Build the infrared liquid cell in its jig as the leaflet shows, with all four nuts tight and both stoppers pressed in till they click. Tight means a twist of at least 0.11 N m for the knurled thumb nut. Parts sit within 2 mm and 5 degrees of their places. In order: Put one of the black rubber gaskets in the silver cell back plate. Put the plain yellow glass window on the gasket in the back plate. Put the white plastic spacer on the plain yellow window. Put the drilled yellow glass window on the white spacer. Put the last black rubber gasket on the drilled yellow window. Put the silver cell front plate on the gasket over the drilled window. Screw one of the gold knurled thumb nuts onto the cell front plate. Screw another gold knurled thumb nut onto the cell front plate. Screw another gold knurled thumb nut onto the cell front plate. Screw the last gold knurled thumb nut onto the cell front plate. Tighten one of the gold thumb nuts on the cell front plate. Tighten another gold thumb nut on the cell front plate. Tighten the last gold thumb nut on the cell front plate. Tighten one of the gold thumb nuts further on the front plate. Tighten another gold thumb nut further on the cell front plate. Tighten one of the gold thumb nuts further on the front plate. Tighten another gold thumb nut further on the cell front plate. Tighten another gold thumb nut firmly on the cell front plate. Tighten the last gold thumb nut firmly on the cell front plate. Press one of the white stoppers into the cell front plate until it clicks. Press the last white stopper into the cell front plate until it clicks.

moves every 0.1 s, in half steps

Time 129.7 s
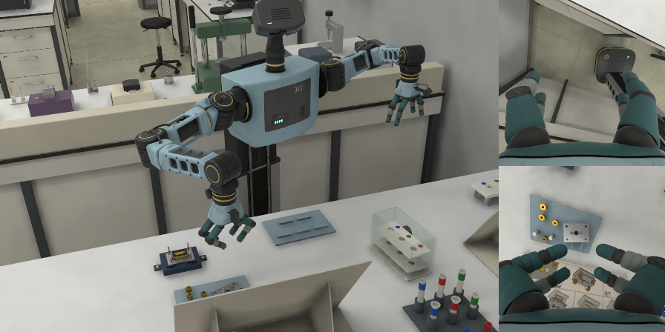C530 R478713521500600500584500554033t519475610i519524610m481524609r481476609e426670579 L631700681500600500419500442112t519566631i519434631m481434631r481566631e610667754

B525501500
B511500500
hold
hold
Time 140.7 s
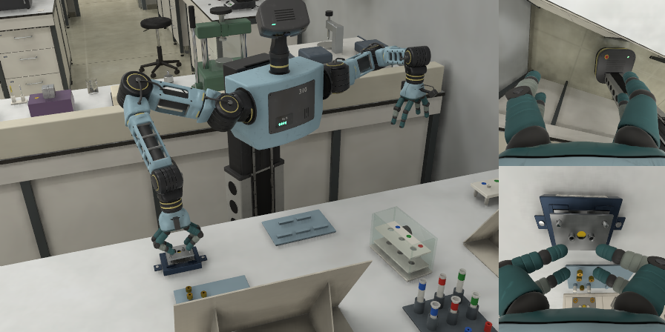C530 R442737547509598483594497534031t519476609i519523609m481522609r481477608e410643616 L634700678500600500419500442112t519566631i519434631m481434631r481566631e614667748

R546476441503420503500t500502498i500496498m500496498r500504498
R551486437503402503500t500503500i500497501m500498501r500502501e501552432
R549494444503392505500t500502499i500497499m500497499r500503499e505554431
R545496454503388505500t500502501i500498501m500499501r500501501e508552434
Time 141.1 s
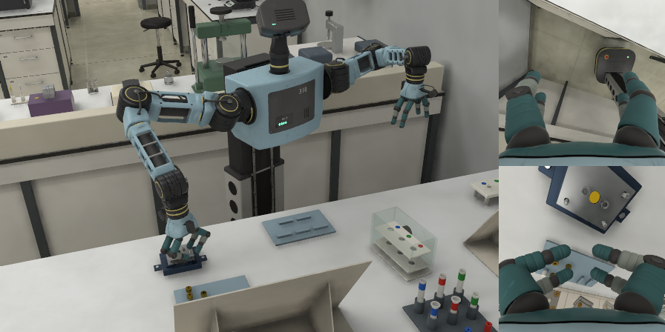C530 R449735538513599492565497576024t519480608i519519608m481519608r481481608e410649606 L634700678500600500419500442112t519566631i519434631m481434631r481566631e614667748

R538498462500384506500t500502500i500497499m500496499r500503499
R533498467500384506500t500500501i500500501m500500501r500499501
R531500469499384506500t500502499i500497499m500497499r500503499
R528500470499384506500t500500501i500500501m500500501r500500501
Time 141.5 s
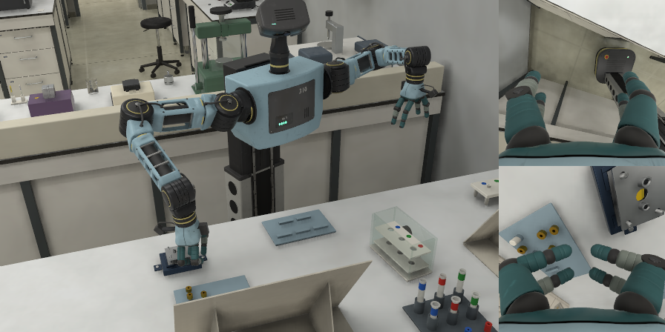C530 R455735532512599501507498600020t519481609i519518608m481517608r481482608e413656597 L634700678500600500419500442112t519566631i519434631m481434631r481566631e614667748

R524500469497386505500t500502499i500497499m500497499r500502499
R522502469497386505500t500500501i500500501m500500501r500499501
R519512464495386503500t500502499i500498499m500498499r500502499
R520522460495390503500t500501501i500501501m500501501r500500501
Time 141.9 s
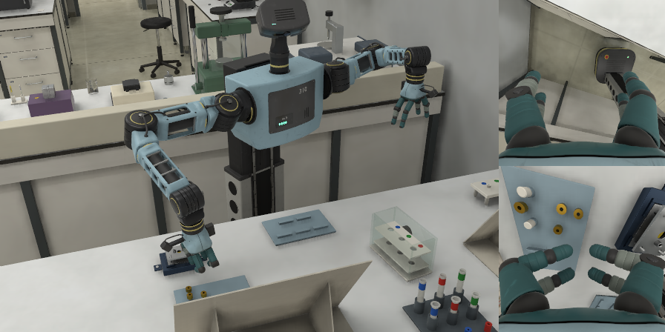C530 R458736527508600506447499585018t519482609i519516608m481516608r481483608e417662589 L634700678500600500419500442112t519566631i519434631m481434631r481566631e614667748

R519536457495408503500
R519542459495430503500
R514538470496454501500m500501500
R507530479496472501500
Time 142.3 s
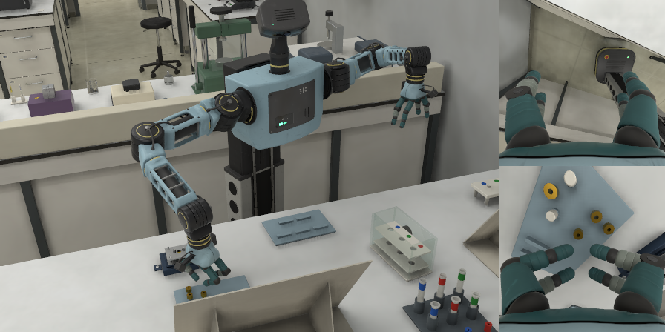C530 R461742520504600507419500559018t519483610i519517609m481517609r481482609e422668582 L634700678500600500419500442112t519566631i519434631m481434631r481566631e614667748

hold
R501508496
hold
hold
R500500502500500500500
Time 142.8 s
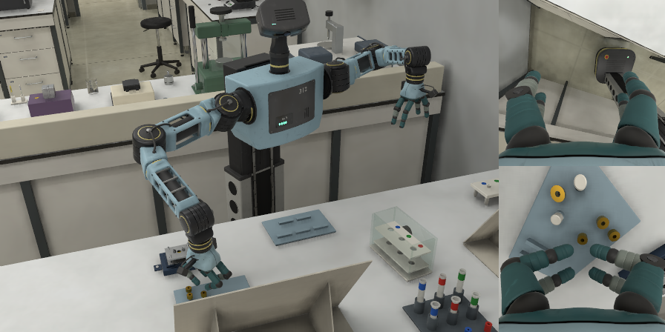C530 R461744519504600506417500555018t519483610i519517609m481517609r481482609e423669581 L634700678500600500419500442112t519566631i519434631m481434631r481566631e614667748

hold
Ri500499500
R499506504t500503498i500497498m500497498r500503498
R500514506t500502500i500498500m500498500r500503500
R500522508t500502499i500497499m500497499r500503499
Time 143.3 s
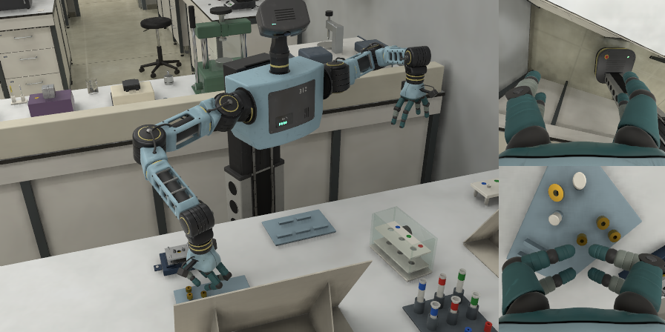C530 R461745520504600506417500555014t519485609i519515609m481515608r481485608e423669581 L634700678500600500419500442112t519566631i519434631m481434631r481566631e614667748

R500526506t500500501i500500501m500501501r500499501
R499524504m500500501r500500501
R500520502
R500512502
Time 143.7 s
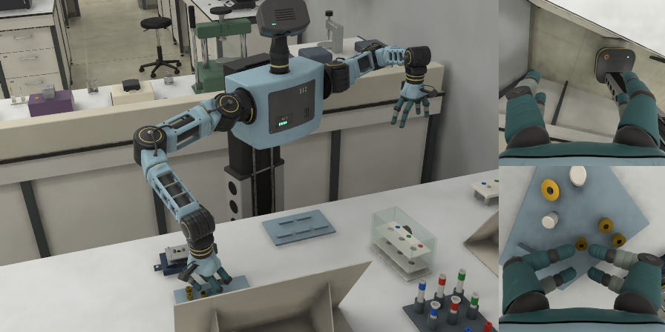C530 R461749520504600506417500555014t519485609i519515609m481515609r481485609e424670580 L634700678500600500419500442112t519566631i519434631m481434631r481566631e614667748

hold
hold
hold
Rt500505500i500495500m500495500r500505500
hold
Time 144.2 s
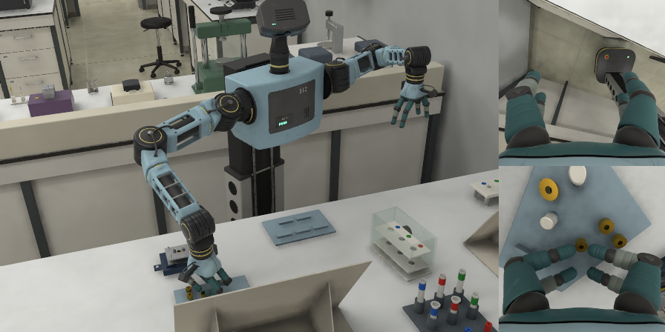C530 R461749520504600506417500555011t519487610i519514609m481513609r481487609e424670580 L634700678500600500419500442112t519566631i519434631m481434631r481566631e614667748

Rt500505500i500495500m500495500r500505500
Rt500501500m500495500r500505500
Ri500500499m500495500r500505500
Rm500495500r500505500
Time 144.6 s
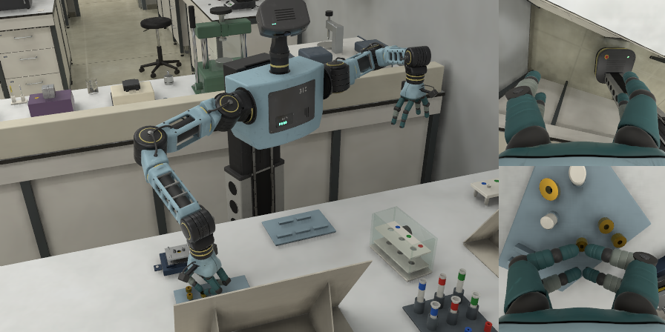C530 R461749520504600506417500555006t519489610i519511609m481508609r481492609e424670580 L634700678500600500419500442112t519566631i519434631m481434631r481566631e614667748

Rt500502499i500498499m500499499r500501499
Rt500504498i500494497m500497497r500503497
Rt500506496i500491495m500494494r500506494
Ri500490494r500507494
hold
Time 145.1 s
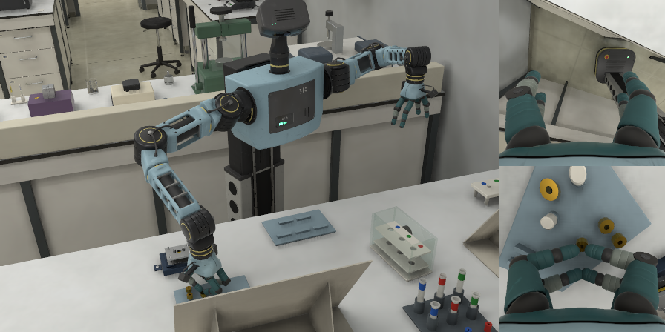C530 R461749520504600506417500555006t519489609i519511609m481506607r481494607e424670580 L634700678500600500419500442112t519566631i519434631m481434631r481566631e614667748

Ri500492495m500496497r500504497
Rt500504498i500494497m500498499r500502499
Rt500503498i500495497m500499499r500501499
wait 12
R500490502
R497476503500498500500
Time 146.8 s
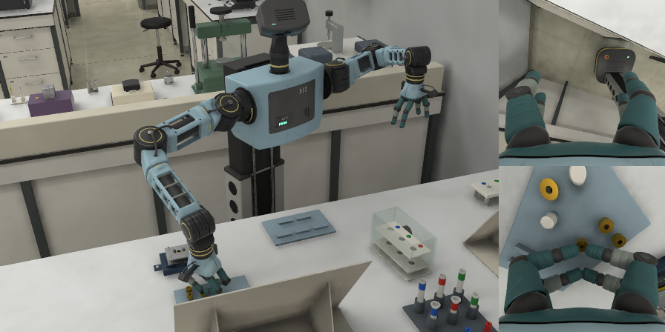C530 R461749520504600506417500555006t519489609i519511609m481506608r481494608e424670580 L634700678500600500419500442112t519566631i519434631m481434631r481566631e614667748

R494450509500492500500
R485430519500480500500
R465428541500452498500
R445440562500424498500t500504498i500494497m500498499r500503499e456450559
